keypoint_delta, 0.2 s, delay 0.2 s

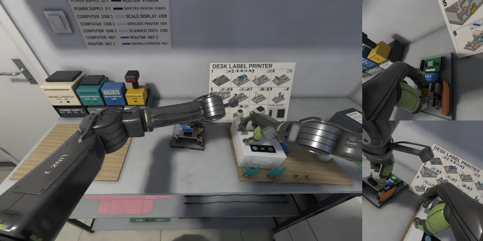R 228 409 357, -26 94 23, -7 -26 96, 29, tips 15 25 125, 23 69 125, 6 69 125, -10 40 66, -22 39 59. L 62 468 446, 1 100 2, 43 2 -90, 23, tips 15 -28 124, 23 -66 126, 7 -66 125, -10 -40 66, -21 -39 58. Base. Head 0 43. Camera 1381, 0 69 72, 100 0 0

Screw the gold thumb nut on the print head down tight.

R500500500t500500500i500500500m500499500r500500500l500500500 L502501500498500512493500483t500494500i500509500m500505500r500500500l501500501 B500500500
